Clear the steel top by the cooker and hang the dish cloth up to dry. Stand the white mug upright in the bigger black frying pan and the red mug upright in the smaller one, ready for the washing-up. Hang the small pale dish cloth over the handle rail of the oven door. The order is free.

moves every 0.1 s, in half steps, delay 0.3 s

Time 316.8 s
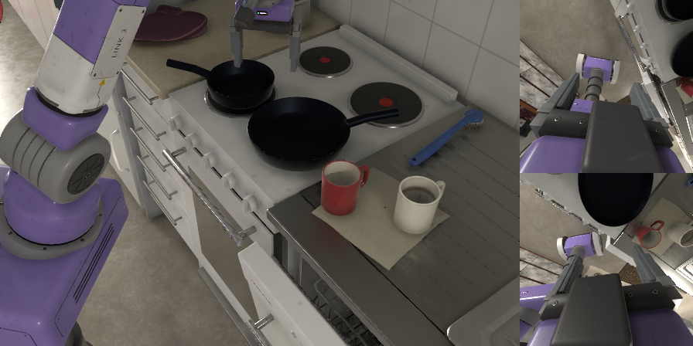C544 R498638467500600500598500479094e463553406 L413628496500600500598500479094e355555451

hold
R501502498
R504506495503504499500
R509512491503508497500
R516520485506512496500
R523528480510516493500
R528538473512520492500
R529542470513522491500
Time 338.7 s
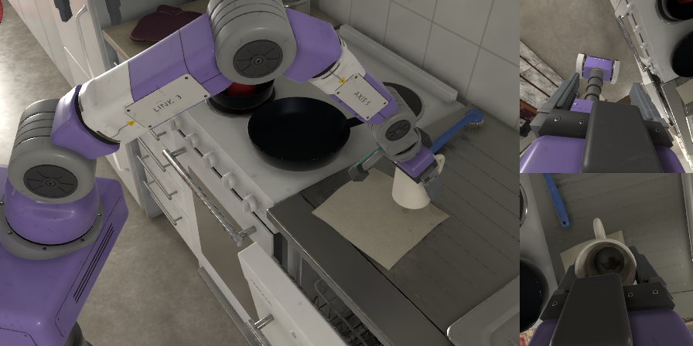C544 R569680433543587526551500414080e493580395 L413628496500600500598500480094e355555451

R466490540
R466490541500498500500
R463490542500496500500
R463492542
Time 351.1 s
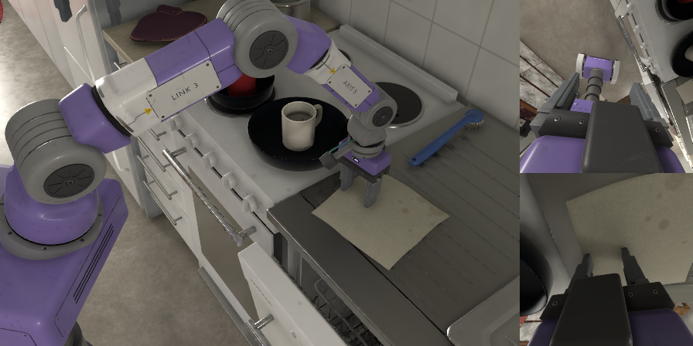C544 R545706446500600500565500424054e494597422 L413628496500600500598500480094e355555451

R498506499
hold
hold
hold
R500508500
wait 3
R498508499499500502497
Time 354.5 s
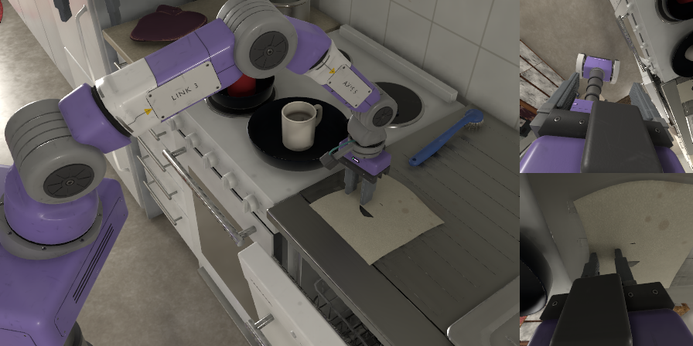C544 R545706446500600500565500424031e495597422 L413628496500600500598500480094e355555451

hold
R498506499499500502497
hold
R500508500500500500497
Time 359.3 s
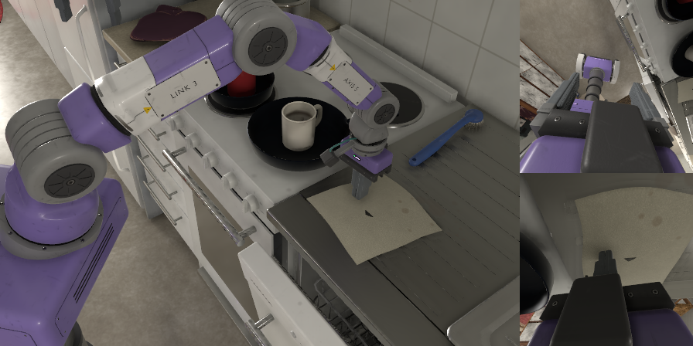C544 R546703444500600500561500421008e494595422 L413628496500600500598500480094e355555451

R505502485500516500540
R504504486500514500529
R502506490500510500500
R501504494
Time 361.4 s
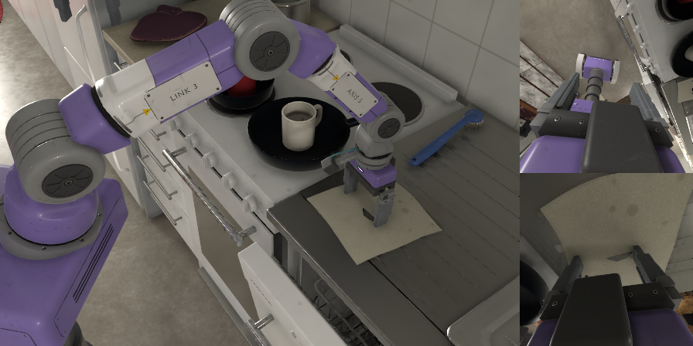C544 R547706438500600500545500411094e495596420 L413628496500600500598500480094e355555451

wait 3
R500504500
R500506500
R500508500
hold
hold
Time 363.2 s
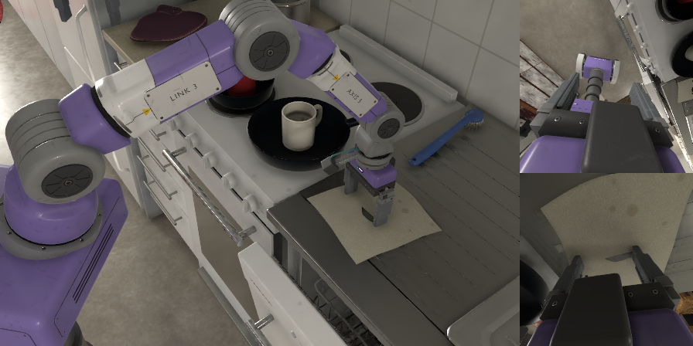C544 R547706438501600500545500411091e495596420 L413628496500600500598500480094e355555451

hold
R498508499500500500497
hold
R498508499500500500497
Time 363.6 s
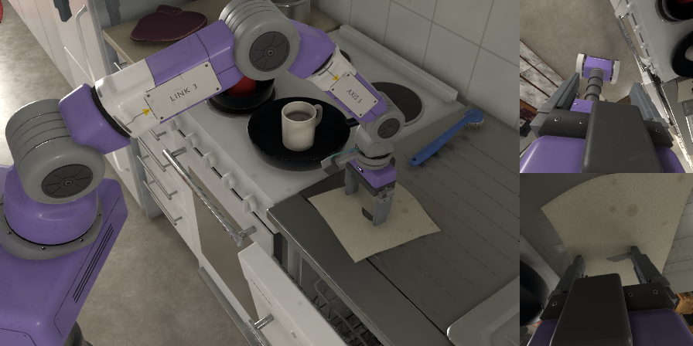C544 R548706438501600500545500411086e495596420 L413628496500600500598500480094e355555451

hold
R499508497499500502497
hold
R500508500500500500497
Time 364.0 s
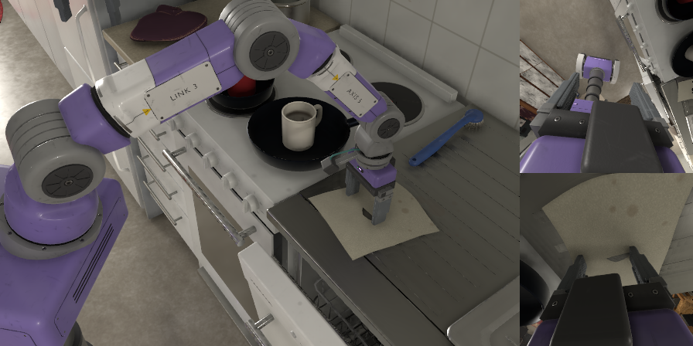C544 R548706438501600500545500411081e495596420 L413628496500600500598500480094e355555451

hold
R498508499500500500497
hold
R498508499499500502497
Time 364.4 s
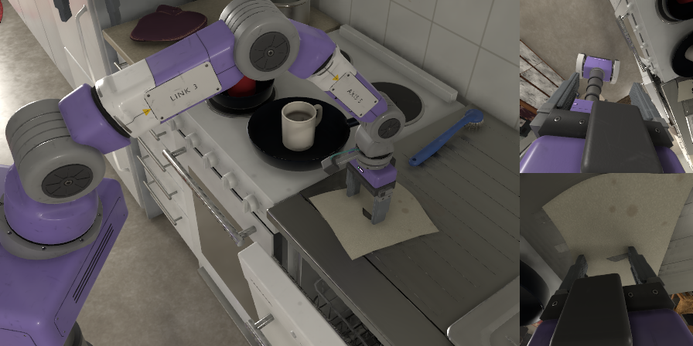C544 R548706438501600500545500411076e495596420 L413628496500600500598500480094e355555451

hold
R499508497500500500497
hold
R499508497499500502497
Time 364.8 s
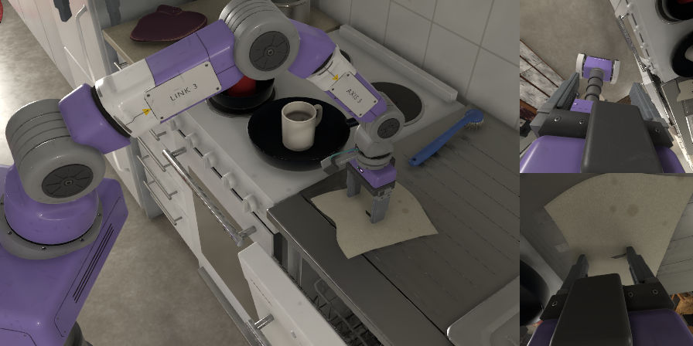C544 R547706438500600500545500411072e495596420 L413628496500600500598500480094e355555451

hold
R500510500500500500497
hold
R498508499500500500497
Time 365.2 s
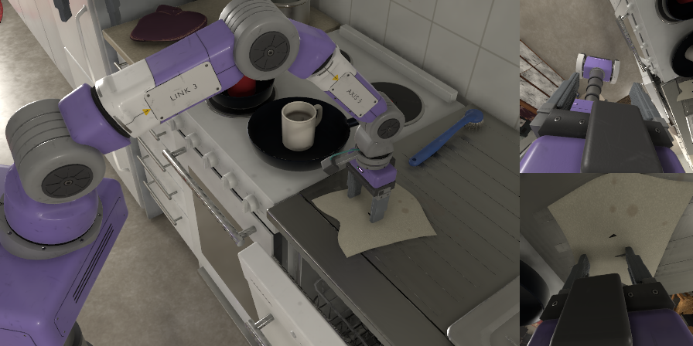C544 R548706438500600500545500411068e495596420 L413628496500600500598500480094e355555451

hold
R498508499499500502497
hold
R498508499500500500497
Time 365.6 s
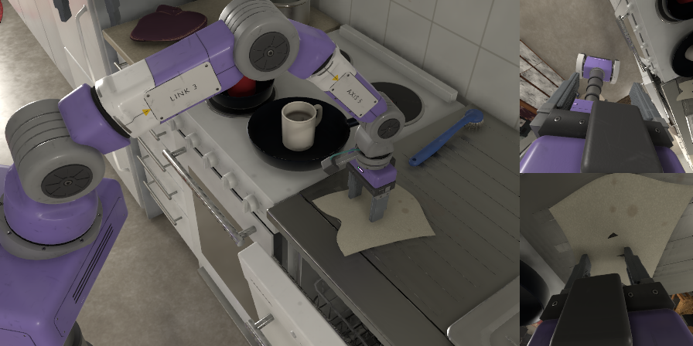C544 R548706438501600500545500411063e495596420 L413628496500600500598500480094e355555451

hold
R500508500500500500497
hold
R499508497499500502497
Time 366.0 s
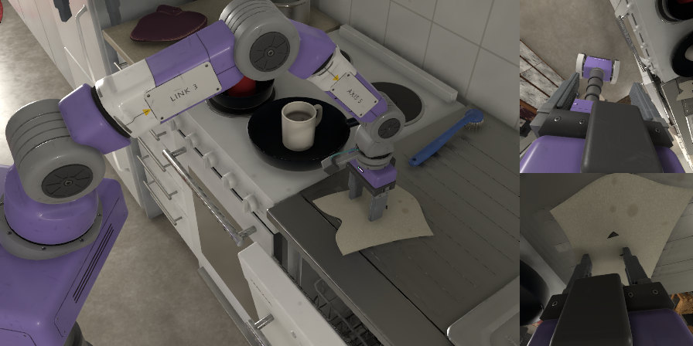C544 R547706438501600500545500411059e495596420 L413628496500600500598500480094e355555451

hold
R500508500500500500497
hold
R498510499500500500497
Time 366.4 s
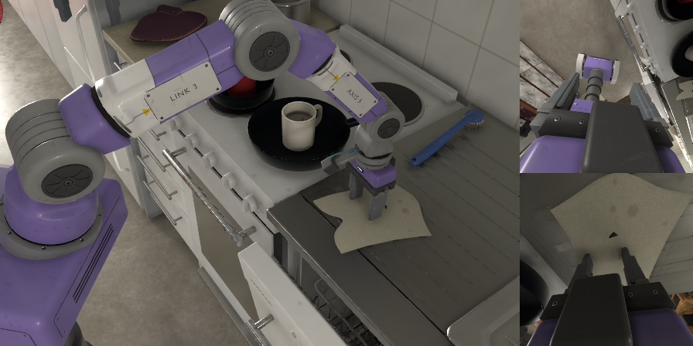C544 R548706438500600500545500411054e495596420 L413628496500600500598500480094e355555451

R498508499
R498508499499500502497
hold
R501508498500500500497
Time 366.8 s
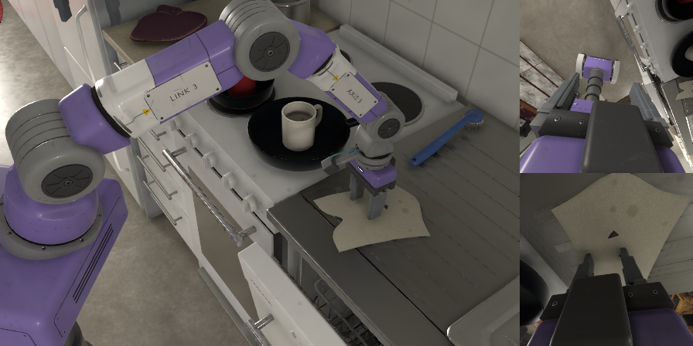C544 R548706438501600500545500411051e495596420 L413628496500600500598500480094e355555451

hold
R498508499500500500497
hold
R498508499499500502497
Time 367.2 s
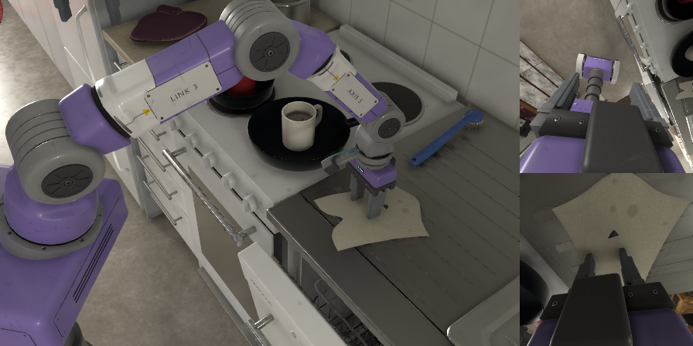C544 R548706438500600500545500411046e495596420 L413628496500600500598500480094e355555451

hold
R501508498500500500497
hold
R498510499500500500497
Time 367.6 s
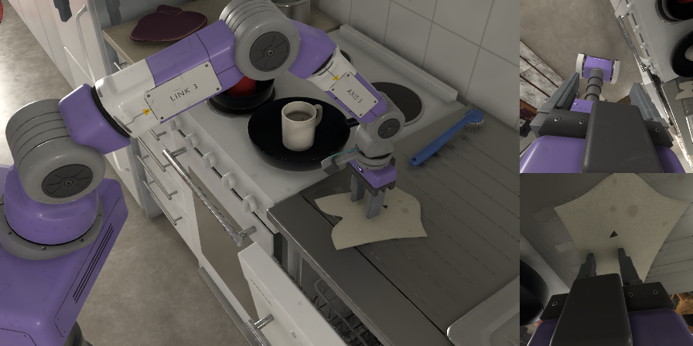C544 R547706438500600500545500411043e495596420 L413628496500600500598500480094e355555451

R500508500
R498508499499500502497
hold
R498508499500500500497
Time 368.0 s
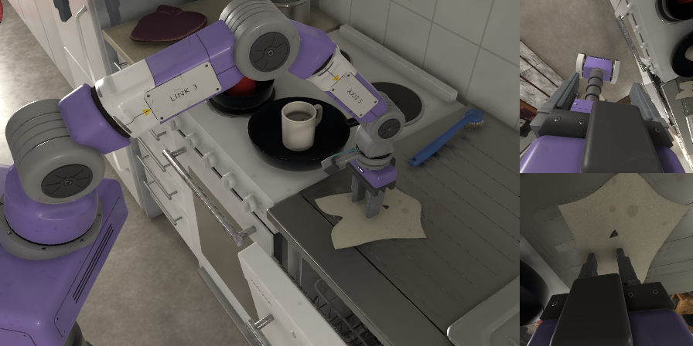C544 R548706438501600500545500411039e495596420 L413628496500600500598500480094e355555451

hold
R498508499500500500497
hold
R500510500499500502497
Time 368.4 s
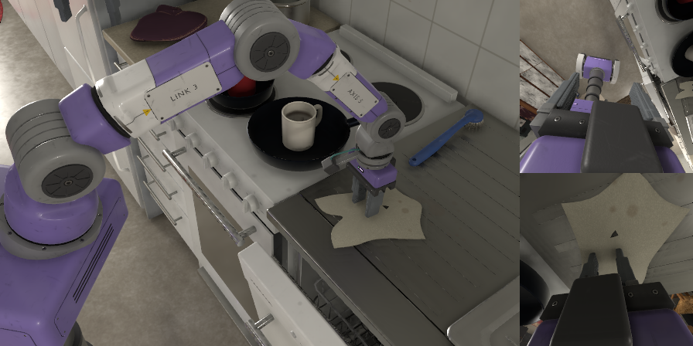C544 R548706438500600500545500411035e495596420 L413628496500600500598500480094e355555451

hold
R498508499500500500497
hold
R498510499500500500497
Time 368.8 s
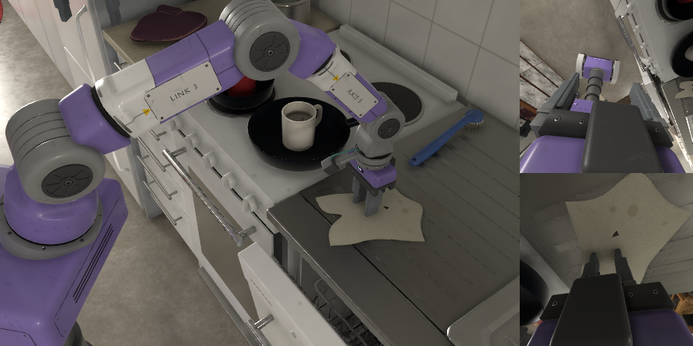C544 R548706438500600500545500411031e495597420 L413628496500600500598500480094e355555451

hold
R498508499499500502497
hold
R500510500500500500497
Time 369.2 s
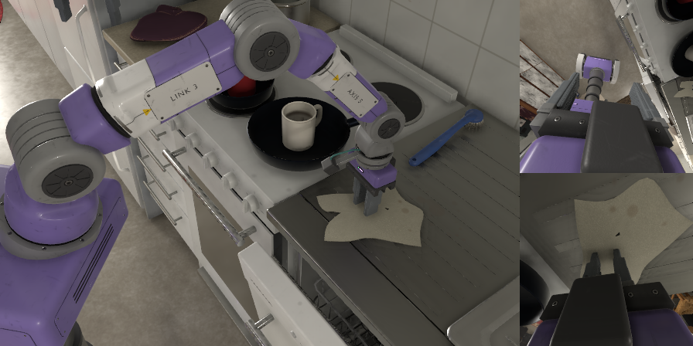C544 R548706438501600500545500411026e495596420 L413628496500600500598500480094e355555451

hold
R498508499500500500497
hold
R498510499499500502497
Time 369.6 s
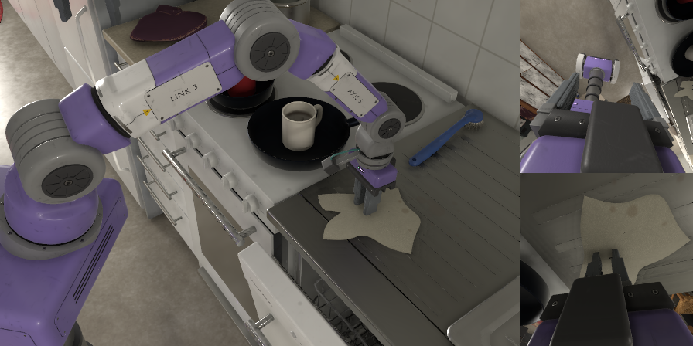C544 R548706438500600500545500411022e495596420 L413628496500600500598500480094e355555451

hold
R498508499500500500497
hold
R500510500500500500497
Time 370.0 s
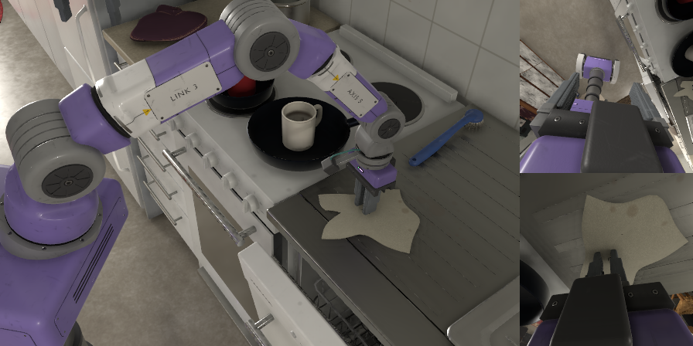C544 R548706438500600500545500411017e495596420 L413628496500600500598500480094e355555451

hold
R498508499499500502497
hold
R498508499500500500497
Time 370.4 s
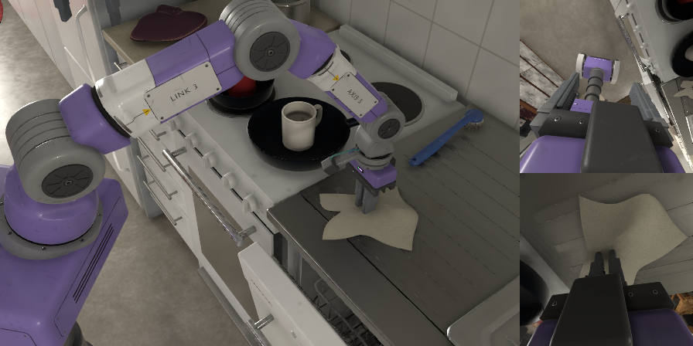C544 R548706438501600500545500411013e495596420 L413628496500600500598500480094e355555451

hold
R497508501499500502497
hold
R499510502500500500500
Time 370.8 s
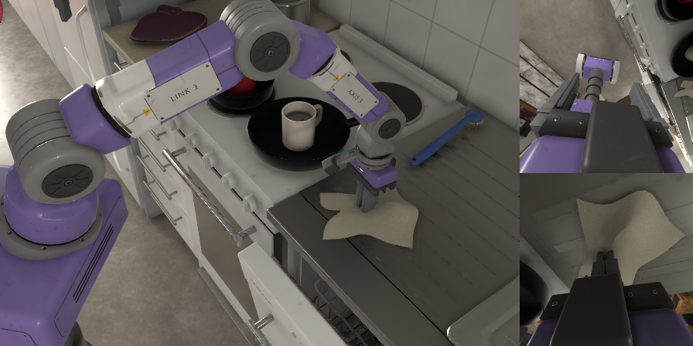C544 R548706437501600500545500411006e495596420 L413628496500600500598500480094e355555451

hold
hold
hold
R497506501
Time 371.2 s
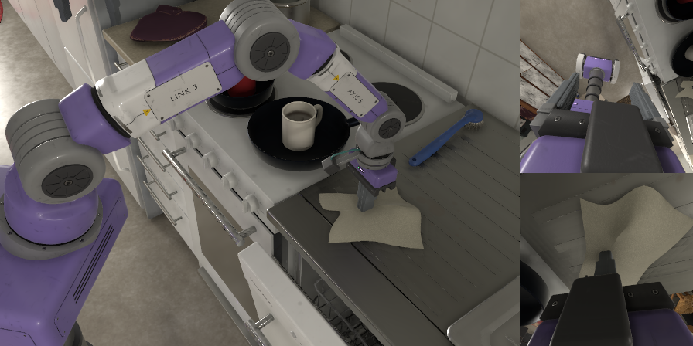C544 R548706438500600500545500411000e495596420 L413628496500600500598500480094e355555451

R497504501
R498496499
R499490497
R501484498
R500482500
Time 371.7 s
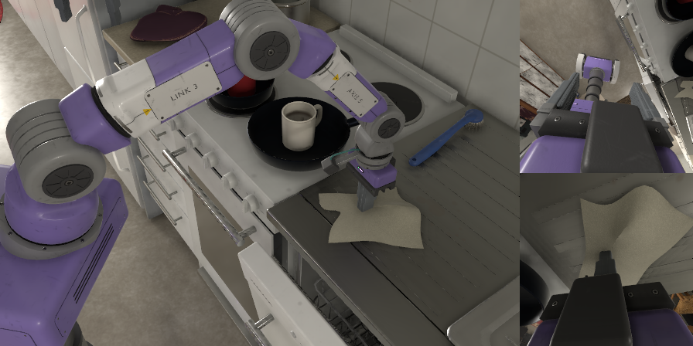C544 R547706438500600500545500411000e495596420 L413628496500600500598500480094e355555451

R500504500
hold
hold
hold
